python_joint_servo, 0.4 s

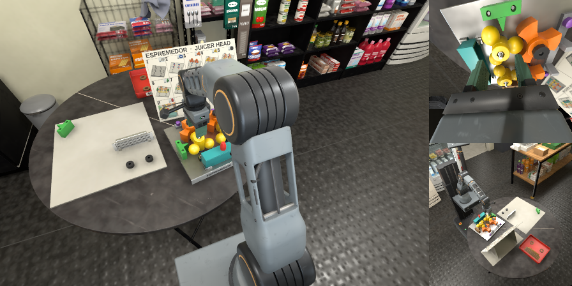R joints -2 24 97 0 59 82, 528 18 149, 1 0 -100, 98 17 1, 52. Torso joints 380. Base. Head -20 49. Camera 13 140 665, 62 -23 -75, -34 -94 0
arm.servo_j([-0.038, 0.414, 1.686, -0.002, 1.036, 1.435])
arm.gripper.move(0.052)
torso.move(0.380)
base.move(0.000, 0.000, 0.000)
head.move(-0.350, 0.850)

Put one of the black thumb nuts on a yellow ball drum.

arm.servo_j([-0.130, 0.421, 1.661, -0.002, 1.056, 1.237])
arm.gripper.move(0.055)
